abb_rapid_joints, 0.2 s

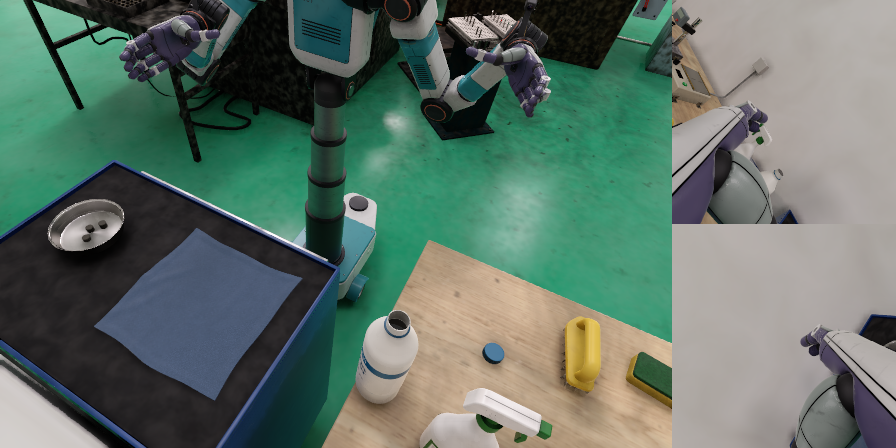R joints 22 30 -23 144 3 -64 134, 481 -77 424, 59 80 10, 80 -58 -16, 93, tips 15 -37 105, 21 130 99, 4 132 103, -13 133 100, -32 124 77. L joints -22 15 89 141 94 -67 69, 227 459 427, 85 -53 4, -53 -85 4, 93, tips 15 37 105, 21 -130 100, 4 -132 103, -13 -132 100, -32 -123 78. Torso joints 555. Camera 978 517 779, -60 -28 -75, -48 88 5
T_ROB_R: MoveAbsJ [22.5,30.2,-23.3,143.8,3.3,-63.9,134.5], vmax, fine, tool0;
T_ROB_R: g_MoveTo 93.1;
T_ROB_R: Set_thumb [14.8,-37.2,105.0];
T_ROB_R: Set_index [21.4,130.5,99.2];
T_ROB_R: Set_middle [3.8,132.2,102.8];
T_ROB_R: Set_ring [-12.7,132.6,99.6];
T_ROB_R: Set_little [-31.9,123.7,77.0];
T_ROB_L: MoveAbsJ [-21.6,15.0,89.3,140.9,94.4,-66.9,68.7], vmax, fine, tool0;
T_ROB_L: g_MoveTo 93.1;
T_ROB_L: Set_thumb [14.8,36.8,105.3];
T_ROB_L: Set_index [21.4,-130.1,99.6];
T_ROB_L: Set_middle [3.8,-131.8,103.0];
T_ROB_L: Set_ring [-12.7,-131.8,100.1];
T_ROB_L: Set_little [-31.7,-123.2,77.6];
Set_torso [555.0];

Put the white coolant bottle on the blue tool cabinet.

T_ROB_R: MoveAbsJ [22.5,30.2,-23.3,143.7,3.3,-63.8,134.5], vmax, fine, tool0;
T_ROB_R: Set_thumb [14.6,-37.6,104.5];
T_ROB_R: Set_index [21.3,130.5,99.1];
T_ROB_R: Set_middle [3.9,131.8,103.5];
T_ROB_R: Set_ring [-12.7,133.0,99.3];
T_ROB_R: Set_little [-32.0,123.9,75.9];
T_ROB_L: MoveAbsJ [-21.0,17.3,83.2,139.5,87.1,-65.2,68.9], vmax, fine, tool0;
T_ROB_L: Set_thumb [14.8,35.8,106.3];
T_ROB_L: Set_index [21.4,-127.6,101.1];
T_ROB_L: Set_middle [3.8,-129.8,105.0];
T_ROB_L: Set_ring [-12.7,-130.8,101.1];
T_ROB_L: Set_little [-31.7,-123.2,78.6];
